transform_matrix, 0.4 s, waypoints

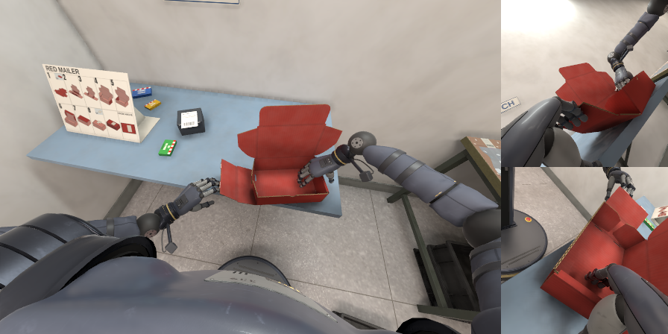R 506 -157 825, 4 -13 -99, -29 95 -13, 96, tips 15 -12 123, 21 106 124, 4 107 125, -12 107 121, -28 104 102. L 344 205 850, 61 -50 -62, -47 39 -79, 64, tips 15 -7 124, 21 -86 126, 4 -86 125, -13 -87 122, -28 -88 109. Base. Camera 118 17 1407, 56 14 -82, 24 -97 0
right matrix: -0.956 -0.290 0.043 0.506 -0.293 0.948 -0.126 -0.157 -0.005 -0.133 -0.991 0.825; gripper: 0.096; thumb: 0.015 -0.012 0.123; index: 0.021 0.106 0.124; middle: 0.004 0.107 0.125; ring: -0.012 0.107 0.121; little: -0.028 0.104 0.102
left matrix: -0.637 -0.473 0.609 0.344 -0.771 0.394 -0.500 0.205 -0.004 -0.788 -0.615 0.850; gripper: 0.064; thumb: 0.015 -0.007 0.124; index: 0.021 -0.086 0.126; middle: 0.004 -0.086 0.125; ring: -0.013 -0.087 0.122; little: -0.028 -0.088 0.109
base: 0.000 0.000 0.000

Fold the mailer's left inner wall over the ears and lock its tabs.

right matrix: -0.956 -0.290 0.042 0.505 -0.293 0.944 -0.150 -0.157 0.004 -0.156 -0.988 0.818; index: 0.021 0.105 0.124; middle: 0.003 0.111 0.126; ring: -0.012 0.106 0.121; little: -0.029 0.104 0.103
left matrix: -0.725 -0.442 0.528 0.360 -0.688 0.468 -0.554 0.193 -0.002 -0.765 -0.644 0.871; gripper: 0.065; thumb: 0.015 -0.008 0.124; index: 0.020 -0.088 0.126; middle: 0.004 -0.087 0.125
